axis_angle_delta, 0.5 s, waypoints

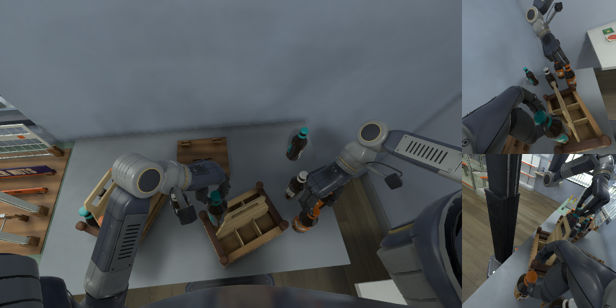R 262 -276 229, -31 -5 -95, -18 98 1, 48, tips 15 15 124, 24 78 125, 6 78 125, -10 41 66, -21 39 59. L 297 11 299, -14 -10 -99, -54 84 -1, 19, tips 14 -27 124, 24 -60 125, 6 -61 125, -10 -43 56, -22 -42 51. Base. Head -6 60. Camera 99 -9 856, 49 -5 -87, -10 -99 0

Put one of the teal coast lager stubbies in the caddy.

right position: 0.0 0.0 0.0; gripper: 4.9; thumb: 0.0 0.0 0.0; index: 0.0 0.0 0.0; middle: 0.0 0.0 0.0; ring: 0.0 0.0 0.0; little: 0.0 0.0 0.0
left position: -0.8 -0.3 -2.2; rotation: -0.03 -1.00 -0.02 2.5; gripper: 0.4; thumb: 0.3 -2.5 -0.9; index: -0.2 1.2 -0.4; middle: -0.1 1.4 -0.7; ring: 0.0 0.1 0.0; little: 0.1 0.1 0.1
base: 0.0 0.0 0.0
head: -0.1 0.0
